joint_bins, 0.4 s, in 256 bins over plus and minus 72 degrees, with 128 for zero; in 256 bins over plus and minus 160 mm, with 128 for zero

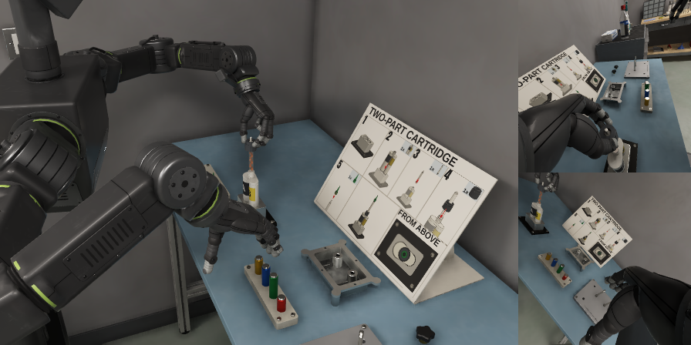R joints 131 103 -108 132 -86 75 -173, 371 -343 284, 0 0 -100, 91 42 0, 81, tips 13 -10 103, 18 89 104, 3 90 105, -11 90 102, -24 88 86. L joints 71 65 -66 118 97 -62 24, 445 154 221, -31 -29 -91, -82 57 10, 19, tips 13 -22 104, 20 -52 105, 5 -55 105, -8 -36 47, -18 -35 43. Torso joints 740. Camera 329 -943 772, 11 86 -50, 99 -12 0

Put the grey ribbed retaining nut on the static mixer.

128 128 128 128 128 128 128 255 128 128 128 128 128 128 128 128 128 128 128 128 128 128 128 126 128 127 128 126 130 127 13 128 128 128 128 128 128 128 128 128 128 128 128 128 128 128 128
